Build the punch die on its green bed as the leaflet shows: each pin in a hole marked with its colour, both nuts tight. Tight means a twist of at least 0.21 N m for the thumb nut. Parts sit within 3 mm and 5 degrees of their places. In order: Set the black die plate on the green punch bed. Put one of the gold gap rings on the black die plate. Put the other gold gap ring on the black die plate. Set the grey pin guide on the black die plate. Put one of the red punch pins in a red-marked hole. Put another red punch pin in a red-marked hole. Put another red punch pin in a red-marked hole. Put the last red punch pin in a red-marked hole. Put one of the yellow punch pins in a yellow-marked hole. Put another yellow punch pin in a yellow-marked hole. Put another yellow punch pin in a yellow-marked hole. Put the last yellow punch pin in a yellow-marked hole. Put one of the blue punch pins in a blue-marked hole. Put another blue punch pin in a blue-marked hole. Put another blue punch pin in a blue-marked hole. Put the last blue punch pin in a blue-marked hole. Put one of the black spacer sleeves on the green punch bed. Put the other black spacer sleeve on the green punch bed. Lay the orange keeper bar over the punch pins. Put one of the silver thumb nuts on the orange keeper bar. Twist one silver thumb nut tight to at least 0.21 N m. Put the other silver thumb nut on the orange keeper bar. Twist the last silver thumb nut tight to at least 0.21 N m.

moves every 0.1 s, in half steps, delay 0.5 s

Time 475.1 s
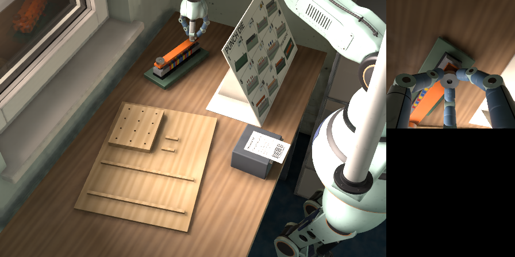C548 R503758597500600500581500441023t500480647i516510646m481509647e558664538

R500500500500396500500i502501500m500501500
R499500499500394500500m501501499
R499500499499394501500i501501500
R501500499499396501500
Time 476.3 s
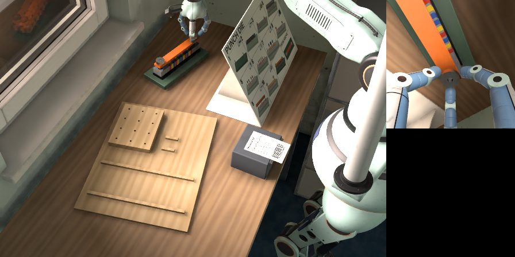C548 R503758597500600500499500600034t500475647i522512646m478512646e558664538

R500500500499396501500
R500500500500396500500
R500500500500396500500
R500500500500394500500
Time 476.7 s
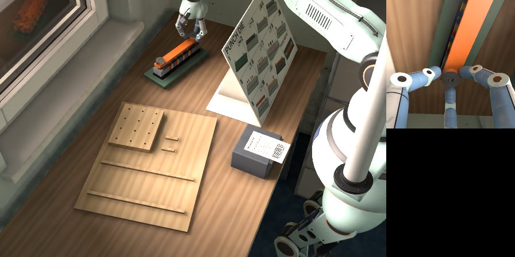C548 R503758597500600500429500570034t500475647i522512646m478512646e558664538

R500500500500396500500
R500500500500394500500
R500500500499396501500
R499500499499394501500
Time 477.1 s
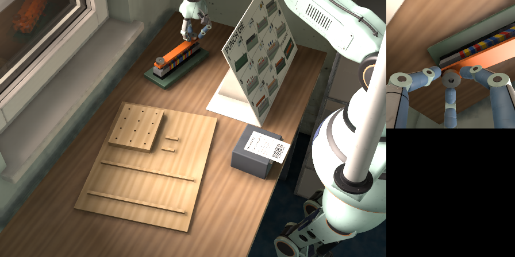C548 R503758597500600500400500499034t500475647i522512646m478512646e558664538

R500500500500396500500
R500500500500396500500
R501500499500394500500
R500500497499396501500
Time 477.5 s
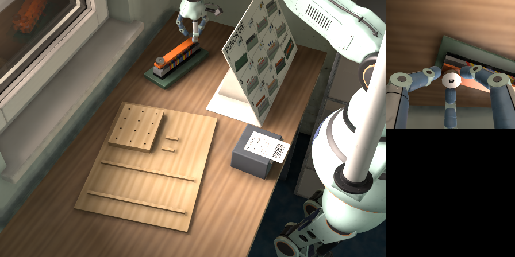C548 R503758597500600500430500429034t500475647i522512646m478512646e558664538

R499500499499404501500
R499500501500440500500
R500500500500476500500
hold
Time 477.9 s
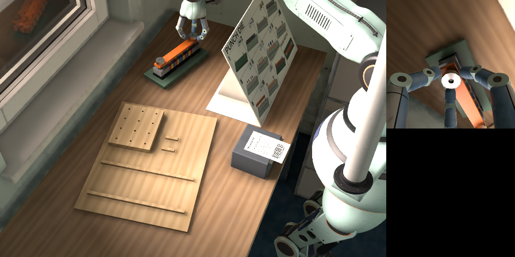C548 R503758597500600500501500400034t500475647i522512646m478512646e558664538

hold
R501500501500504500500t500506499i496498500m504498500
R500500500500506500500
R500500500500506500500t500506499i496498500
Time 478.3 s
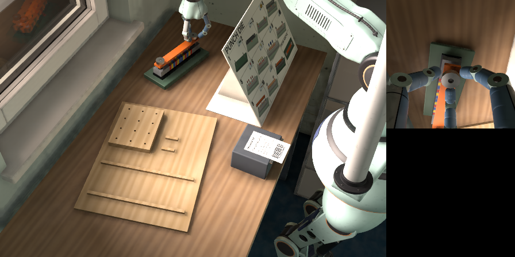C548 R502758597500600500554500416034t500475647i522512646m478512646e558664538

R500500500500512500500t500499500i496498500m504498500
R500500500500546500500t500499500i498499500m501499500
R500500500501584499500t500506498i494496497m506496497
R500500500501602499500t500512495i487493493m512493493
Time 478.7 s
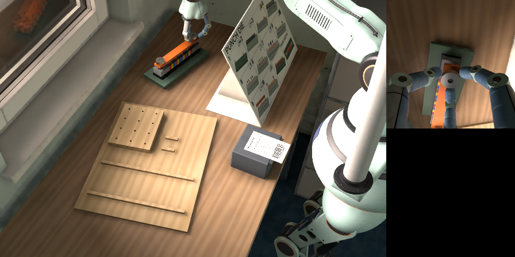C548 R503758596500600500554500416030t500477647i520512646m480511646e558664538

R497500500500602500500t500515494i482491490m517490490
R499500501500604500500
R499498501501606499500m515489491
R499498501501606499500i481493490
